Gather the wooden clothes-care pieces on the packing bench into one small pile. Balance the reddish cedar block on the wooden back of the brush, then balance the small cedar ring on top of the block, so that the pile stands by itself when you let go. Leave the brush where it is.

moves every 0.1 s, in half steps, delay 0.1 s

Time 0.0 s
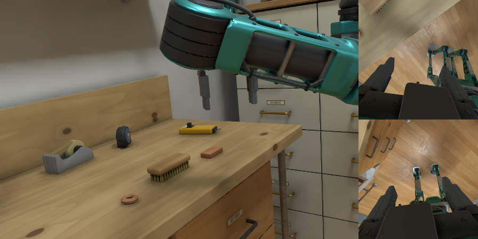C512 R608531475500600500599500512094e678496466 L524537442500600500599500512094e505497372

hold
L499504508500494500500
L497510521500486500500
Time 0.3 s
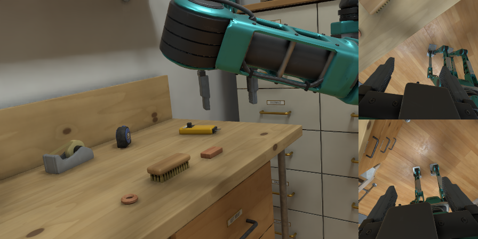C512 R608531475500600500599500512094e678496466 L524537442500600500599500513094e505497372

L493520543500480500500
L490532567500478500500
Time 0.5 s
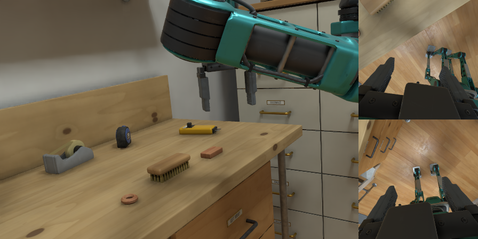C512 R608531475501600500599499512094e678496466 L523538445500600500598500519094e506495373

L487540583500476500500
L487542591500472500500
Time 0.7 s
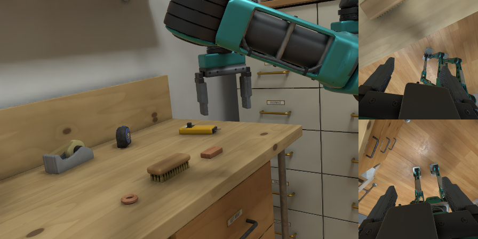C512 R608531475501600500599499512094e678496466 L522542453500600499596500528094e507490379

L485542595503472500500
L484542597503472500500
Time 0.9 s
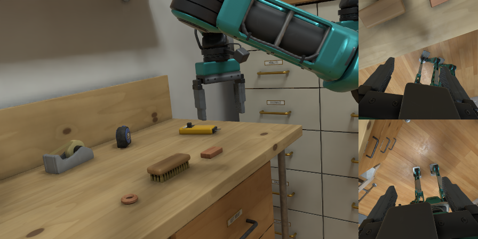C512 R608531475501600500599499512094e678496466 L520547464500600499592501538094e510485389

L485542595503472500500
L487542597503472500500
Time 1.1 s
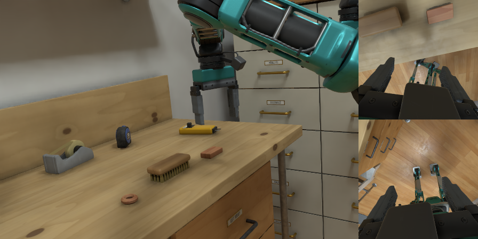C512 R608531475501600500599499512094e678496466 L519552474500600499588500548094e513483400

L487546594503470500500
L488554590503472500500
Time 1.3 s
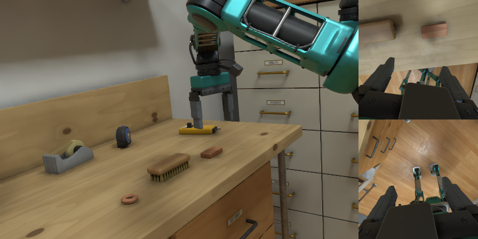C512 R608531475501600500599499512094e678496466 L517557485500600499582500557094e517484411

L490556573501474502500
L492558555501474502500
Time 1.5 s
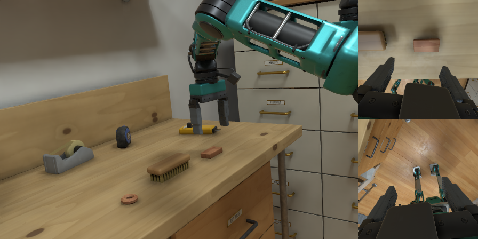C512 R608531475501600500599499512094e678496466 L516563494500600499575501566094e521488421

L496548532503476500500
L499534514503478500500
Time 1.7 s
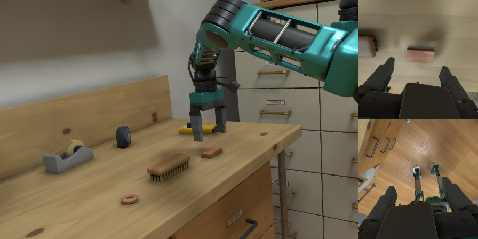C512 R608531475500600500599499512094e678496466 L515569499500600499568501573094e524493429

L498518504500484500500
hold
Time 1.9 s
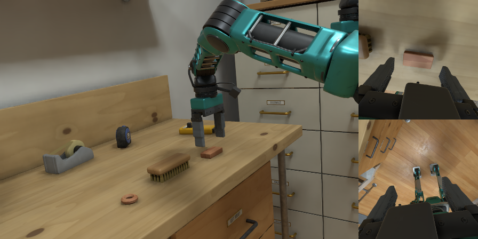C512 R608531475501600500599499512094e678496466 L515573500500600500563500578094e525495431

hold
hold
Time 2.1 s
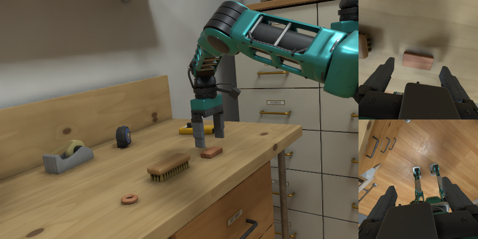C512 R608531475501600500599499512094e678496466 L515573500500600499561501579094e525496431

hold
L500514500
L502526499
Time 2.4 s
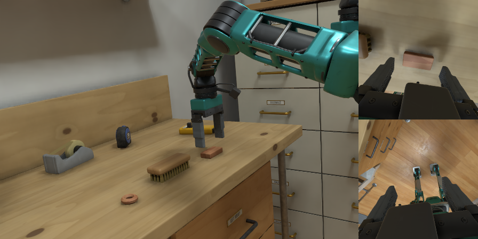C512 R608531475501600500599499512094e678496466 L515573500500600500562500579094e525495431

L502532499
L502528499
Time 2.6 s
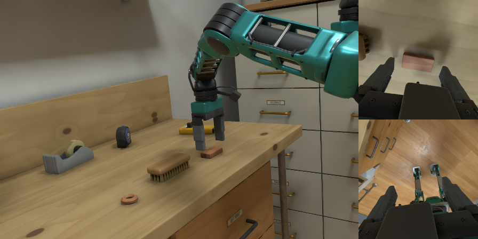C512 R608531475500600500599499512094e678496466 L515576500500600499562501579094e525497431

L500522500
L500516500501500502466
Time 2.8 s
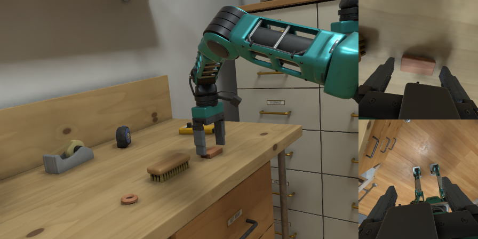C512 R608531475501600500599499512094e678496466 L515579500500600500562501579094e525498432

L500510500
L500506500
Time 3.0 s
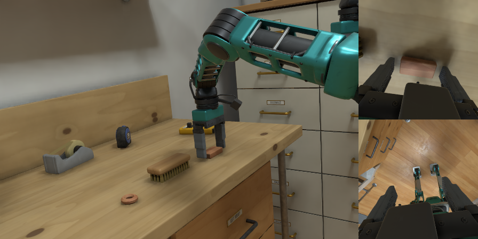C512 R608531475501600500599499512094e678496466 L515581500499600500562500579094e525499432

hold
hold
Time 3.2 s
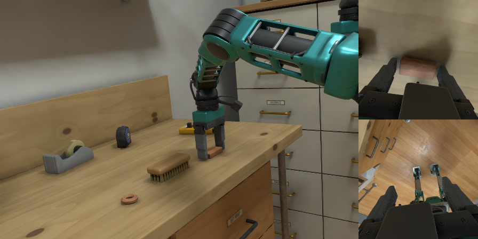C512 R608531475500600500599499512094e678496466 L515582500499600500561500579080e525499432

hold
hold
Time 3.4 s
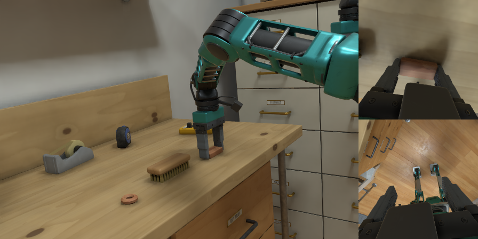C512 R608531475501600500599499512094e678496466 L515582500499600500562500579070e525499432

hold
hold
L500480500
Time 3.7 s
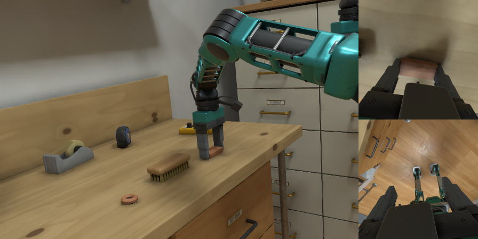C512 R608531475501600500599499512094e678496466 L515582500499600500562500579069e525499432

L497458497
L487432488
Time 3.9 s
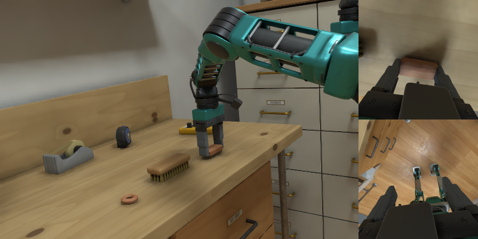C512 R608531475501600500599499512094e678496466 L515579500499600500562500579069e525498432

L473420473
L451444450
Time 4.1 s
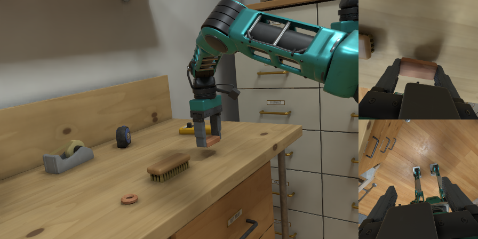C512 R608531475501600500599500512094e678496466 L513570498499600500562500579069e524495429

L431480430499500498500e460484436
L421500423
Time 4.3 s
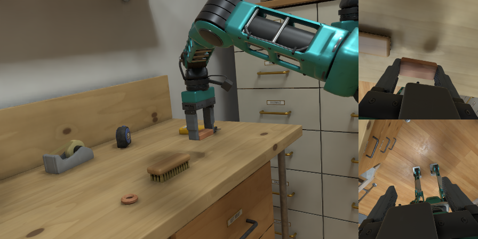C512 R608531475500600500599500512094e678496466 L507565492499600500562500579069e521491423

L421506425
L427508429
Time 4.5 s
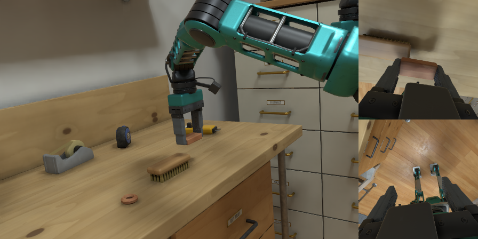C512 R608531475500600500599500512094e678496466 L498566483500600500562500579069e516491416

L436506436
L453504453
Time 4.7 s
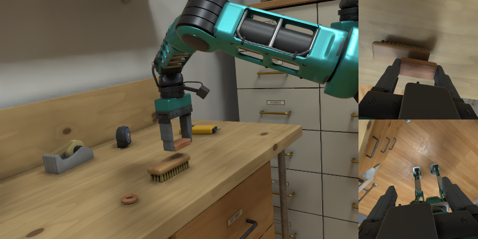C512 R608531475500600500599500512094e678496466 L490567475500600500562500579069e511492408

L472502471
L487502488
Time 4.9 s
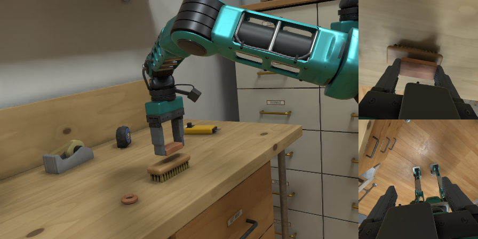C512 R608531475500600500599500512094e678496466 L486567471500600500562500579069e509494403

hold
hold
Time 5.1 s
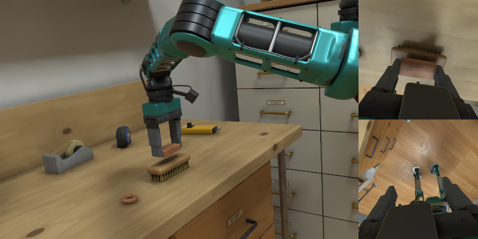C512 R608531475500600500599500512094e678496466 L485567470500600500562500579069e508494402

hold
hold
L503510500
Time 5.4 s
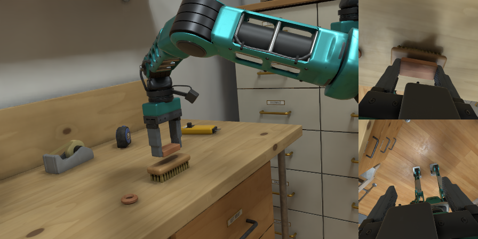C512 R608531475500600500599499512094e678496466 L485567470500600500562500579069e508494402

L504518499
L503520500
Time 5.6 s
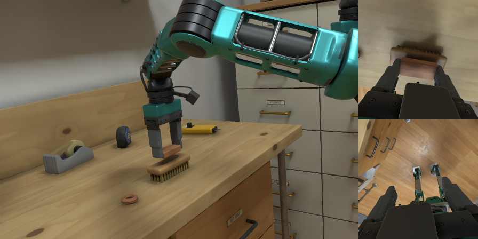C512 R608531475501600500599499512094e678496466 L485569470500600500562500579069e508495402

L501518502
L501512502
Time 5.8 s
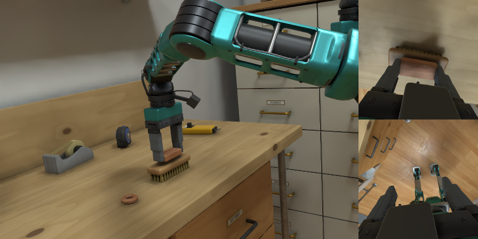C512 R608531475501600500599499512094e678496466 L485571470500600500562500579069e508495403

L500506500
hold
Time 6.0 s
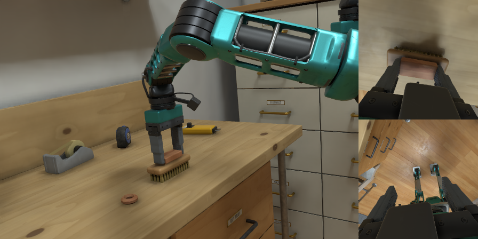C512 R608531475501600500599499512094e678496466 L486572470500600500562500579069e508496403

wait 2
L500502500500500500517
hold
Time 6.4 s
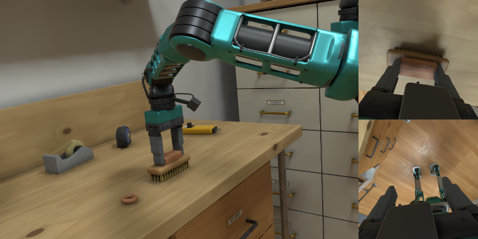C512 R608531475501600500599499512094e678496466 L485572470500600500562500579069e508496403

hold
hold
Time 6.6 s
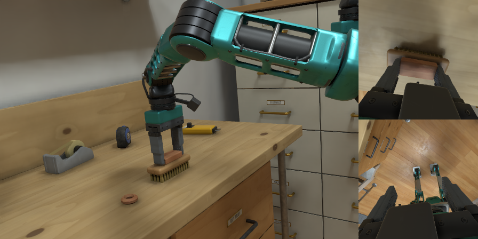C512 R608531475500600500599499512094e678496466 L485572470500600500562500579078e508496403

hold
hold
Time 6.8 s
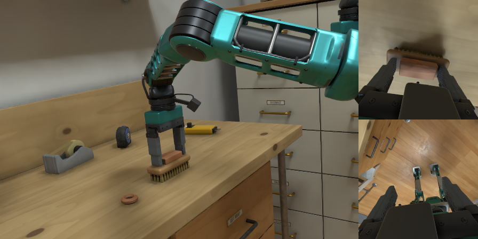C512 R608531475501600500599499512094e678496466 L485572470500600500562500579086e508496403

L500492500
L500478500
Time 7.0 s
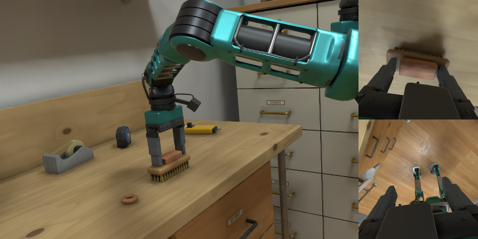C512 R608531475501600500599499512094e678496466 L485572470500600500562500579086e508496403

L494462490500500500482
L482446473
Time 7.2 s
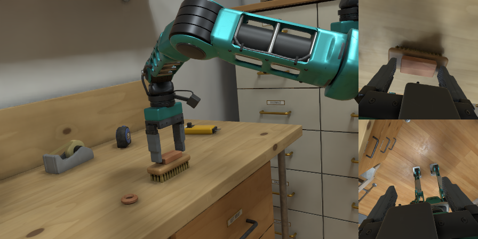C512 R608531475501600500599499512094e678496466 L485569470500600500562500579086e508495402

L469452450
L455478428e483512432
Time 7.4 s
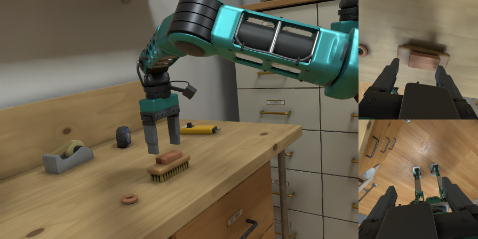C512 R608531475500600500599500512094e678496466 L483563466500600500562500579071e508494399

L447500416e481528424
L446506414e482538425
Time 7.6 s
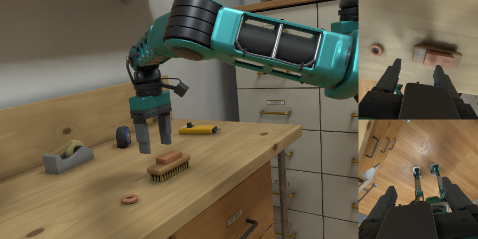C512 R608531475500600500599500512094e678496466 L477561457500600500562500579068e506495391

L449510417e487534434
L451520420e495522443
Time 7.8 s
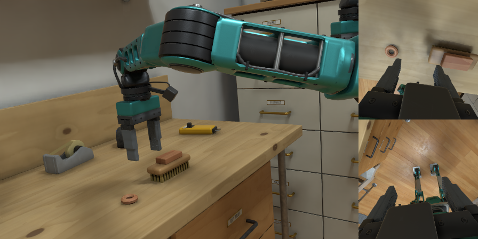C512 R608531475500600500599500512094e678496466 L471562447500600501562499579068e504500383

L456534429e500510457
L467546447
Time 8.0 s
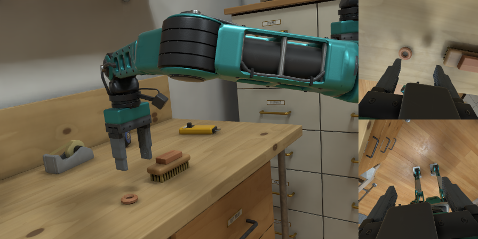C512 R608531475500600500599500512094e678496466 L466565439500600501562499579068e503502376

L479546467
L492534485
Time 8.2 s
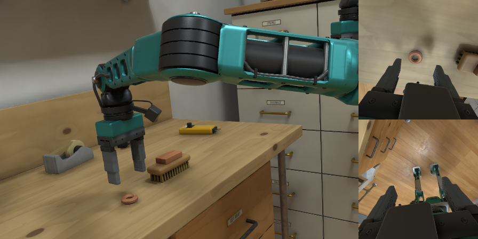C512 R608531475500600500599500512094e678496466 L463570434500600500562500579068e503503373

L499520496
hold
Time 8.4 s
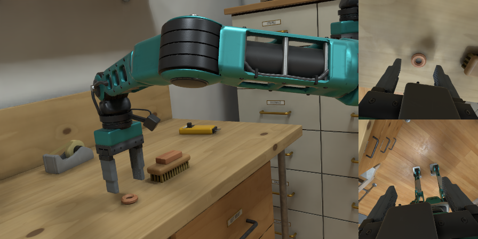C512 R608531475500600500599500512094e678496466 L463573433500600500562500579068e503504373

L499502498
hold
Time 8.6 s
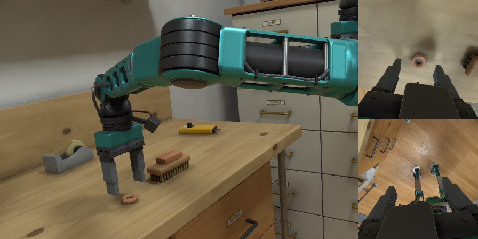C512 R608531475501600500599499512094e678496466 L463574433500600500562500579068e503504373

L500500500
L501506502
L500516503
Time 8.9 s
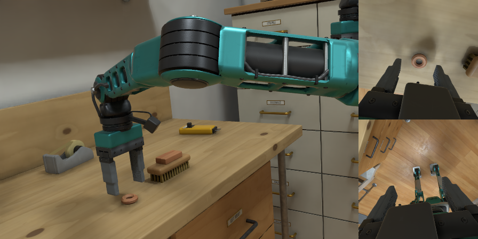C512 R608531475501600500599499512094e678496466 L463574433500600500562500579068e503504373

L501524502
L503526503
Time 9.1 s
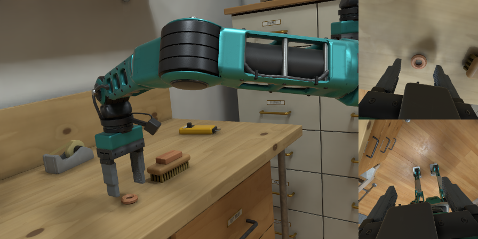C512 R608531475500600500599500512094e678496466 L463576433500600500562500579068e502505373

L503524503
L501520502
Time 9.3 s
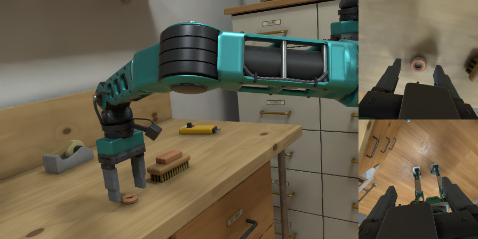C512 R608531475501600500599499512094e678496466 L463578433500600500562500579068e502506373

L500514500500500500460
L500506500
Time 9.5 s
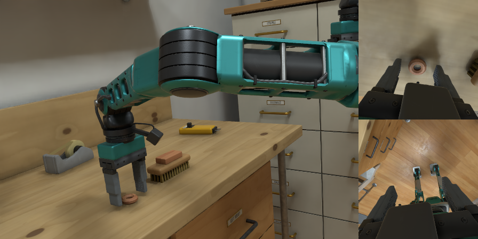C512 R608531475501600500599499512094e678496466 L463581433500600500562500579068e502507373

L500502500
hold
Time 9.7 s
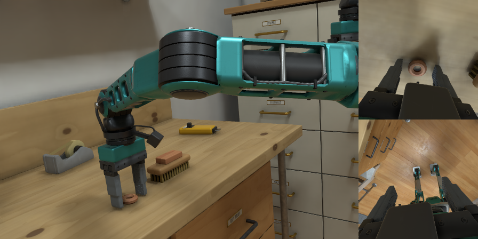C512 R608531475501600500599499512094e678496466 L463582433500600500562500579059e502508374

hold
hold
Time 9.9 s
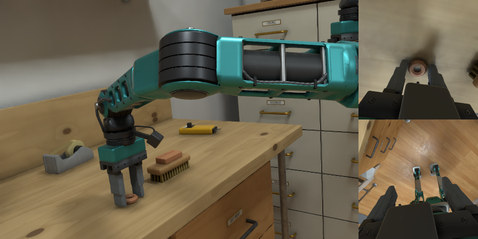C512 R608531475500600500599499512094e678496466 L463582433500600500562500579041e502508374

hold
hold
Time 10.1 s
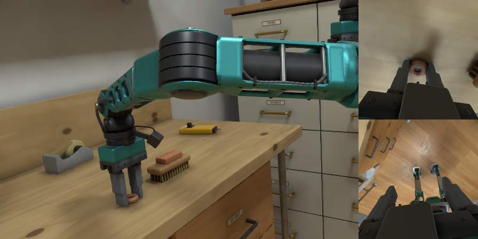C512 R608531475501600500599499512094e678496466 L463582433500600500562500579037e502508374

hold
L500486500
L500466500
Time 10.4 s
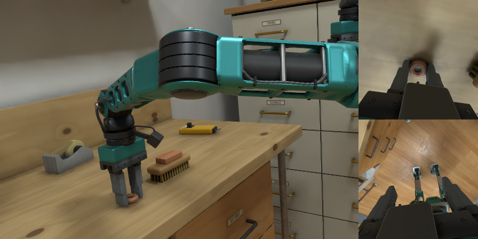C512 R608531475501600500599499512094e678496466 L463582433500600500562500579037e502508374

L500438500
L502420506
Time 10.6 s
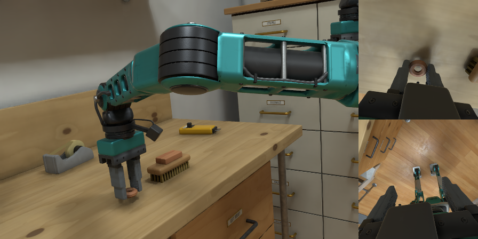C512 R608531475501600500599499512094e678496466 L463576433500600500562500579037e502506373

L518424530e504482510
L535442555e501492528
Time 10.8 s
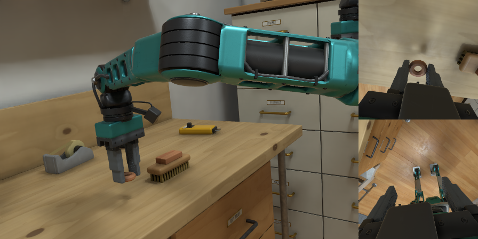C512 R608531475501600500599499512094e678496466 L464567435500600500562500579037e503503372

L542472567e499496541
L542496572e504486550
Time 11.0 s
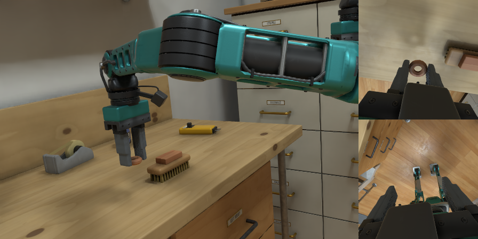C512 R608531475501600500599499512094e678496466 L468562442500600500562501579037e503502376

L546504580
L552506587
